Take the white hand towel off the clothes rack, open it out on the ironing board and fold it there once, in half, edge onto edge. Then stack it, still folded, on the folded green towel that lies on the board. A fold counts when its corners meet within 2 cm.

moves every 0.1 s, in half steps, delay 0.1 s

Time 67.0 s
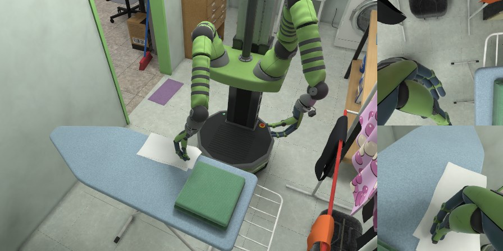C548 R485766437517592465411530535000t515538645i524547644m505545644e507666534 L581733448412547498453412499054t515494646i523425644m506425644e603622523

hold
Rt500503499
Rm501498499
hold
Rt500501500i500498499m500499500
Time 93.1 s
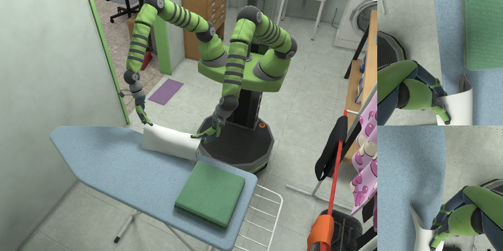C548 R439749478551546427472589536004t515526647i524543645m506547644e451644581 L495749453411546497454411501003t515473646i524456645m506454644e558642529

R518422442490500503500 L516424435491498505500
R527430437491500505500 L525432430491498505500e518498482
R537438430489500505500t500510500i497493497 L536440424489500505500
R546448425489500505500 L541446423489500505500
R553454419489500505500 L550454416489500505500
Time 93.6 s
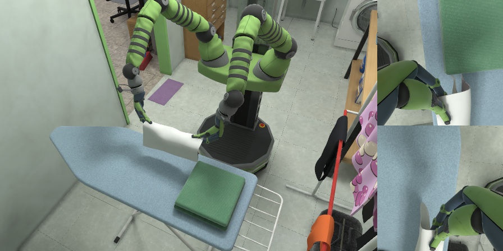C548 R442734466550543425469590531004t515526647i524544645m506547644e457641578 L498735439410543494456410506003t515473646i524456645m506454644e562640526

R559462413489500505500i498493496 L556462410489500505500
R564468407489500505500t501511500e530516449 L563470404490500507500
R568476400489502505500e532524440 L567476396490500507500
R572482394489502505500 L569482391491500505500
R573488388491500505500i498492496 L572488386491500505500
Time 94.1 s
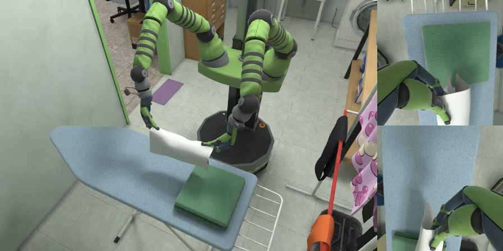C548 R453727447549539422466591524004t515527647i524544645m506547644e463642569 L508727421408539491460409513003t515473646i524456645m506454644e569642516

R574494386491500505500t501511499 L574494386491498505500e532556421
R572500386491500505500t501512499i497492496m500495497 L574502386491498505500
R573506388490500503500 L571508389491498505500
R568512394490502503500t500513500i497491496 L566512394491500505500
R562518402490502503500t501514500 L562518402491500505500
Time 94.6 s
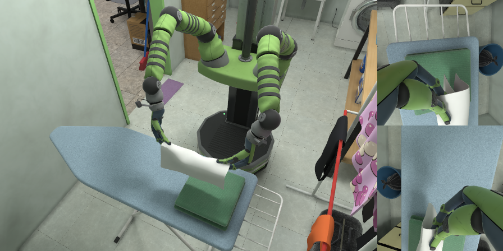C548 R468726424548536420463591519004t515527646i524544645m506547644e472651554 L522726397407536489462409518003t515473646i524456645m506454644e577653501

R557522412489502505500 L557522412491500505500
R548526425491500505500 L548526425491500505500
R540530440493500504500 L540530440493498504500
R528534456496500501500 L531532457
R521536473500500500500 L522536475500498500500
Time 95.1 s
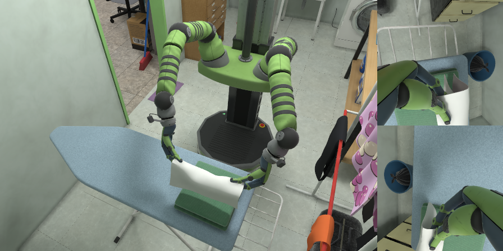C548 R479731406547533418461591514004t515527647i525544645m506547644e482665541 L533731379406533487465409523003t515473646i524456645m506454644e585667488

R516540491501500498500 L516538491502500499500
R512542507503500497500 L510542505504500499500
R508544520503502497500 L508542519504500499500
R507544531506502498500 L507544531505500496500e483502505
R508544541508500498500 L508544541506500494500
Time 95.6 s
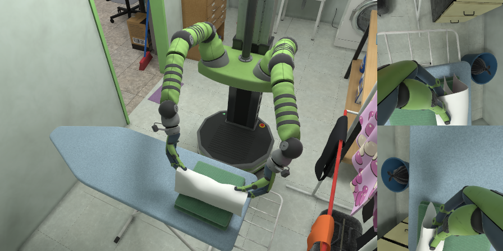C548 R482739403547533418462591515004t515527647i525544645m506547644e483671537 L537739376407533487465409522003t515473646i524456645m506454644e588673484

R513544550512500498500 L513544550508500491500
R519544555516500497500 L519542555511498488500
R524540559518500497500 L524540559513498488500
R527538563520500496500 L527538563514500485500
R529536562520500496500 L527536563516500485500
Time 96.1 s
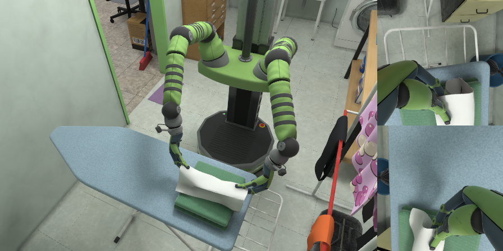C548 R485749412547539421463590523004t515527647i525544645m506547644e483666539 L540749385409539489459410516003t515473646i524456645m506454644e583669488

R529532560522500497500 L529532560516500485500
R529528556522500497500 L528528556516500485500
R528524550522500497500 L528524550514500485500
R524518543520500496500 L524518543514500485500
R516512533520502496500 L516512533514500485500
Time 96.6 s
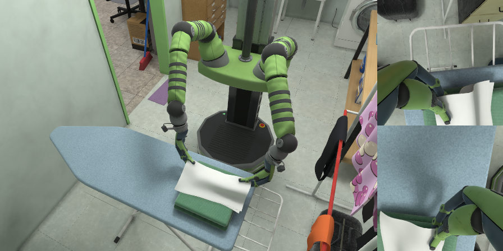C548 R490756423548548426465587534003t515527647i525544645m506547644e486661541 L545756396413548493451413507003t515473646i524455645m506454644e580664491

R513506521518502497500e504512493 L511506522515500487500
R508502512512500498500e502514491 L506502513
hold
L501498504501500498500
L501498504
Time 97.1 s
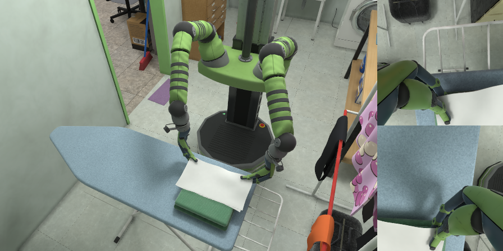C548 R493759429548556432467583545003t515527647i525544645m506547644e487662540 L548759401417556498444417499003t515472646i524455645m506454644e578665492

hold
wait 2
L499498504
R499498502 L497498505
hold
hold
